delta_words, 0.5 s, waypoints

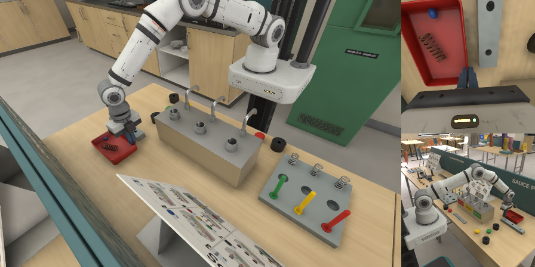R -287 523 498, 0 100 0, 63 0 78, 2. Base. Camera 556, -1 70 72, 100 2 0

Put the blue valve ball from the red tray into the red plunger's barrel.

R right 24 near 8 tipaway 0 close 2 B500500500
